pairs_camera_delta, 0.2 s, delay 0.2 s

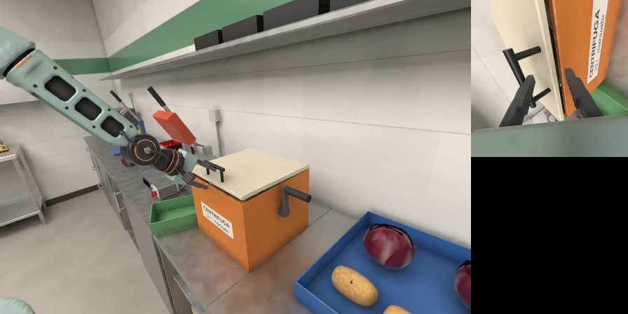R -78 67 689, 66 37 65, -42 90 -9, 49. Camera 562, -10 -93 -35

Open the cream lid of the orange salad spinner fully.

position x=+17 y=-80 z=-9 rotation rx=+3.4 ry=+1.1 rz=-3.9 grip=+1
